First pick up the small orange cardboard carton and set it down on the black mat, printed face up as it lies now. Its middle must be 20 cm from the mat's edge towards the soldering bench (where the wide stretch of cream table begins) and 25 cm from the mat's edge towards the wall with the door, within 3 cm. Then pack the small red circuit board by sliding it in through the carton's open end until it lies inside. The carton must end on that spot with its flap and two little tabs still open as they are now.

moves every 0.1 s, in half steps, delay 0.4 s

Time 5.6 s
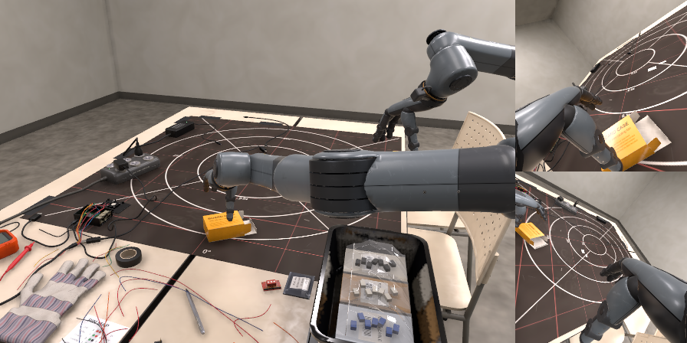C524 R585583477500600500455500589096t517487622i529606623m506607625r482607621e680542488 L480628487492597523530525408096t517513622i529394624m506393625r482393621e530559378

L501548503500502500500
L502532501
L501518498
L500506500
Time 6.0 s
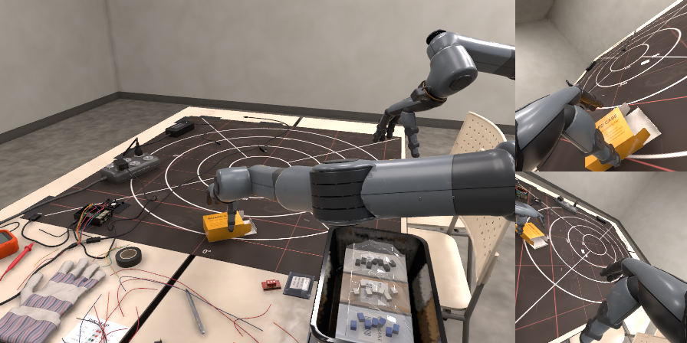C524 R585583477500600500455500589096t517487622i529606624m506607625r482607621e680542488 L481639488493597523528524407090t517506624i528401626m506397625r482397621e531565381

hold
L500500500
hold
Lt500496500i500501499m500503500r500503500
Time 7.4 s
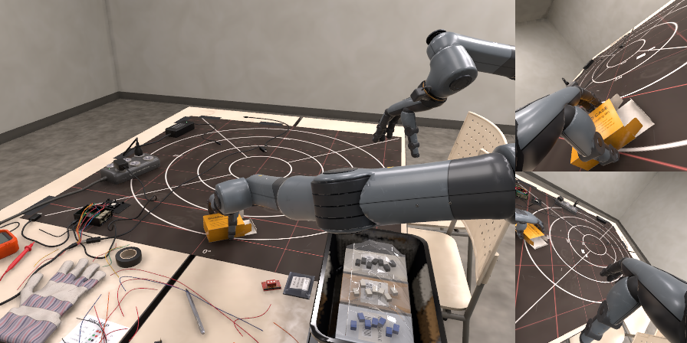C524 R585583477500600500455500589096t517487622i529606624m506607625r482607621e680542488 L481645488494597523527524407073t517500623i528409625m506411625r484411621e533570384

hold
L500492500
L501484498500498500500
L502476496499490502500
L506472496500484500500
L513478496500478500500
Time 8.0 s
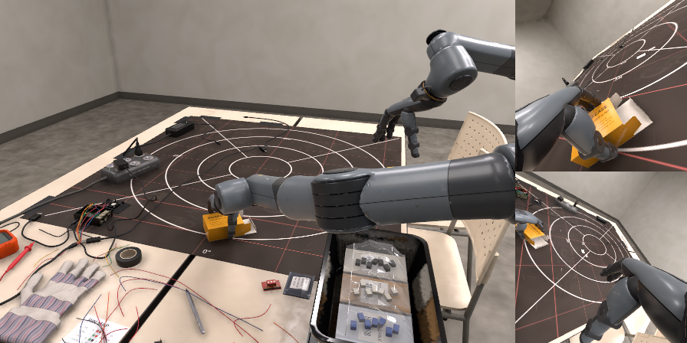C524 R585583477500600500455500589096t517487622i529606624m506607625r482607621e680542488 L481645488494597523527524407070t517495624i528408625m506408625r483408621e533570384

L517486493500470500500e503544459
L515490492502464501500
L515492488502452501500
L524492488502438501500
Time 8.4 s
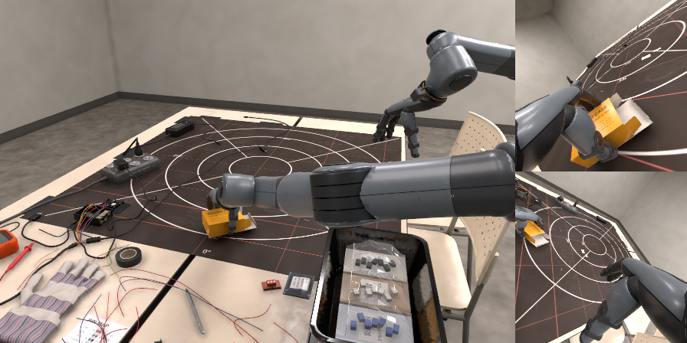C524 R585583477500600500455500589096t517487622i529606623m506607625r482607621e680542488 L482640487492597521535523409070t517495624i528408625m506408625r483408621e531567379

L531494484502426501500
L533496483500422500500
L533502483500422500500
L532508485497422501500e528534564
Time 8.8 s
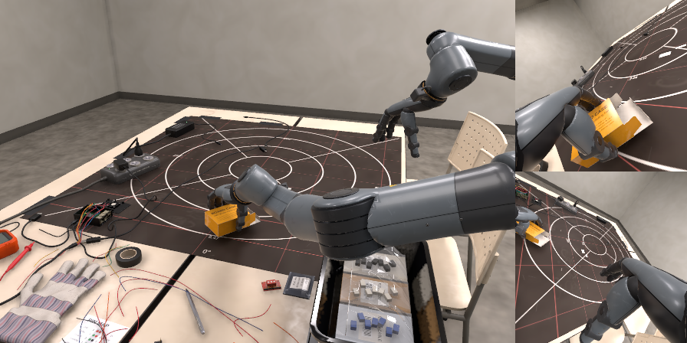C524 R585583477500600500455500589096t517487622i529606623m506607625r482607621e680542488 L485638486486597519557523421070t517495624i528408625m506408625r483408621e533575374

L534512486497424501500e531528575
L534512486498426499500
L532514485496430498500
L530514486496436498500
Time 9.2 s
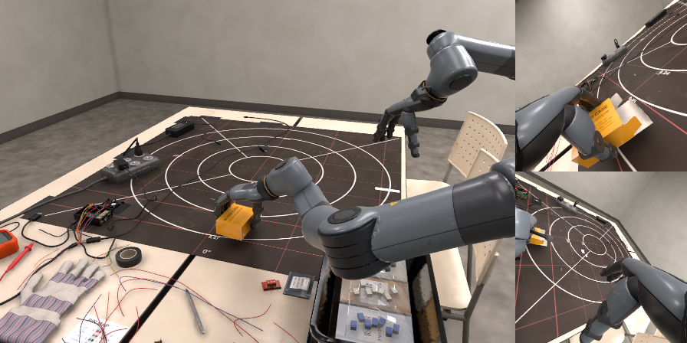C524 R585583477500600500455500589096t517487622i529606624m506607625r482607621e680542488 L491637482478597510590524464070t517495624i528408625m506408625r483408621e537585378

L523512490496448498500
L517508493496464498500
L512504495498480499500
hold
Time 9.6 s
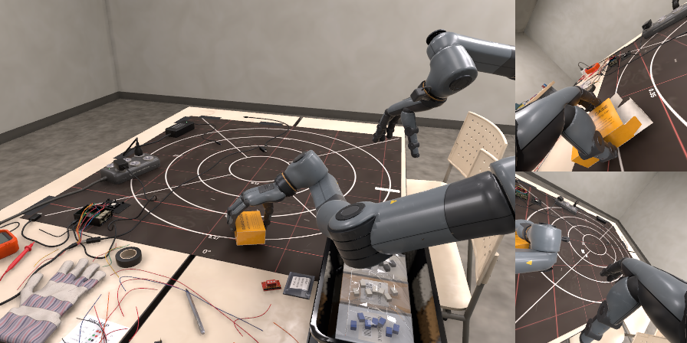C524 R585583477500600500455500589096t517487622i529606624m506607625r482607621e680542488 L497639479476597497596524516070t517495624i528408625m506408625r483408621e545591393

hold
hold
hold
L502510501
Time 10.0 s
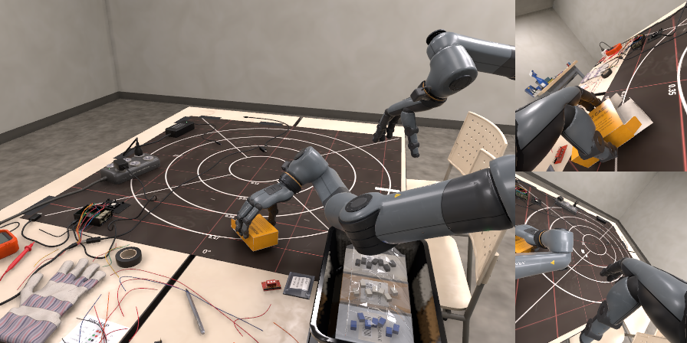C524 R585583477500600500455500589096t517487622i529606623m506607625r482607621e680542488 L501640477478597490587524543070t517495624i528408625m506408625r483408621e551592403

L500518500
L500520500
L500518500
hold
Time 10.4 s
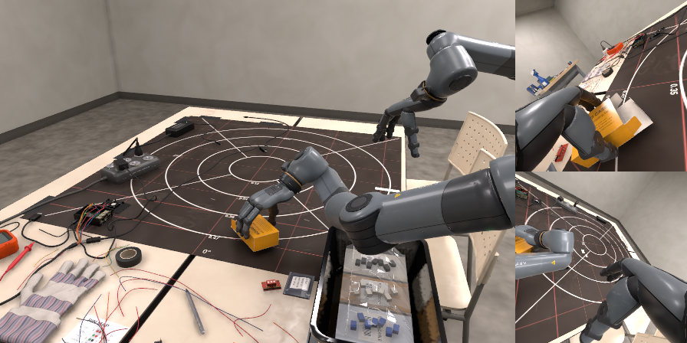C524 R585583477500600500455500589096t517487622i529606624m506607625r482607621e680542488 L501641477479597489587524543070t517495624i528408625m506408625r483408621e551592403

hold
hold
hold
L501506498t500494500i500503500m500502500r500502500
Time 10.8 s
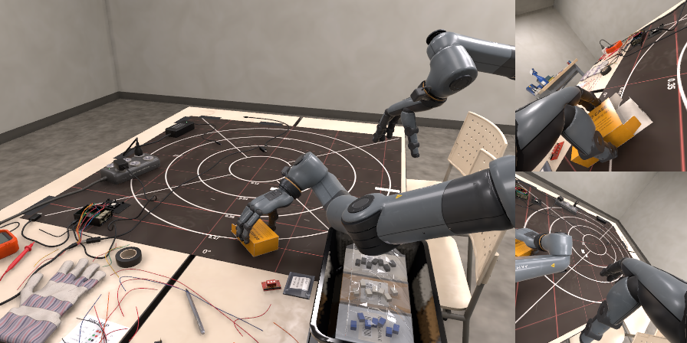C524 R585583477500600500455500589096t517487622i529606624m506607625r482607621e680542488 L501644477478597489587524543070t517495624i528408625m506408625r483408621e552593404

Lt501500500i500501500m500501500r500501500
Lt500501500i500499500m500499500r500499500
L500504500t500501500i500498500m500498500r500498500
L502500501t500501500i500498500m500497500r500497500
L502498501t500502500i500498500m500497500r500497500
L500490500t500509500i500495500m500492500r499492500
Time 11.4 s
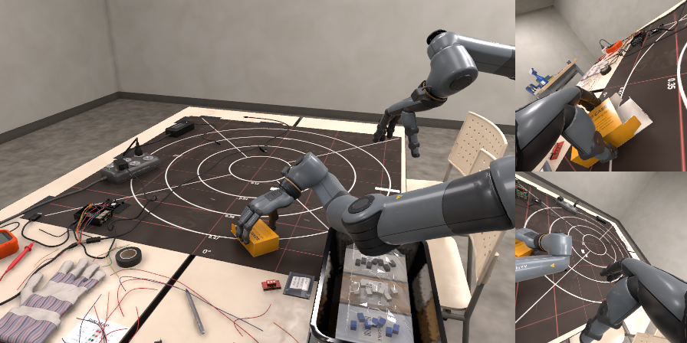C524 R585583477500600500455500589096t517487622i529606624m506607625r482607621e680542488 L501645477479597490587524543072t517496624i528407625m506408625r483408621e552593404

L500480500t500516498i501492499m500488500r499488500
L500462500e486484497
L500448500500502500500i501495499
L500442500498514499500t500501500
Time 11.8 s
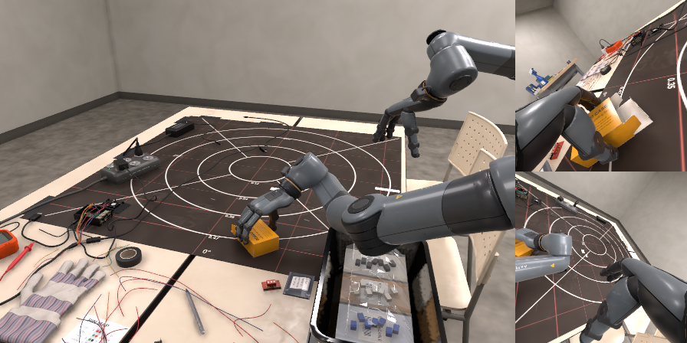C524 R585583477500600500455500589096t517487622i529606624m506607625r482607621e680542488 L501645477479597489587524543077t517498624i528404625m506405625r483405621e552593404

L499446497496530498500
L499460497496552495500
L498476495494570495500
L499488493494578495500e456476403
